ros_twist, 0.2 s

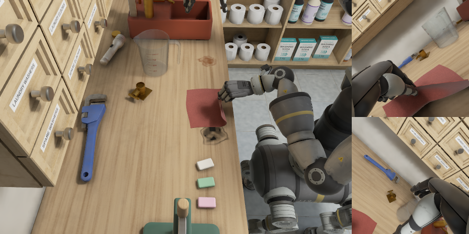R 545 -75 361, 0 0 -100, 100 0 0, 81, tips 13 -10 103, 18 89 104, 3 90 105, -11 90 102, -24 88 86. L 466 -30 55, 43 -6 -90, -90 -5 -42, 0, tips 13 -37 105, 15 -46 106, 5 -37 61, -8 -34 54, -18 -33 49. Camera 606 612 773, 2 -61 -79, -100 -3 0

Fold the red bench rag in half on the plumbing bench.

right_twist: {linear: {x: 0.000, y: 0.000, z: 0.000}, angular: {x: 0.00, y: 0.00, z: 0.00}}
right_gripper: {position: 0.081}
right_thumb: {thumb_x: 0.000, thumb_y: 0.000, thumb_z: 0.000}
right_index: {index_x: 0.000, index_y: 0.000, index_z: 0.000}
right_middle: {middle_x: 0.000, middle_y: 0.000, middle_z: 0.000}
right_ring: {ring_x: 0.000, ring_y: 0.000, ring_z: 0.000}
right_little: {little_x: 0.000, little_y: 0.000, little_z: 0.000}
left_twist: {linear: {x: 0.108, y: 0.008, z: 0.001}, angular: {x: -0.06, y: 0.71, z: 0.00}}
left_gripper: {position: 0.000}
left_thumb: {thumb_x: 0.000, thumb_y: -0.005, thumb_z: -0.006}
left_index: {index_x: 0.002, index_y: 0.005, index_z: -0.005}
left_middle: {middle_x: 0.000, middle_y: -0.002, middle_z: -0.006}
left_ring: {ring_x: 0.000, ring_y: 0.000, ring_z: 0.000}
left_little: {little_x: 0.004, little_y: -0.005, little_z: -0.008}
